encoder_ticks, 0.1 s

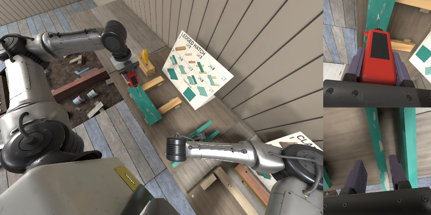R joints 83 9 -113 132 58 -92 -35, 297 -10 152, 30 -9 -95, -29 -96 -1, 42. L joints 74 82 -68 129 97 -92 121, 362 369 303, -3 -11 -99, 96 -27 0, 42. Torso joints 356. Base. Head 41 68. Camera 203 38 720, 28 25 -93, 66 -75 0
2994,2151,768,3551,2705,1000,1646,42,2886,2981,1269,3512,3155,1000,3427,42,356,0,0,2048,2516,2819

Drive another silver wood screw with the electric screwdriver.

3001,2152,776,3556,2716,996,1646,42,2949,2927,1224,3572,3168,1001,3543,31,350,0,0,2048,2516,2819
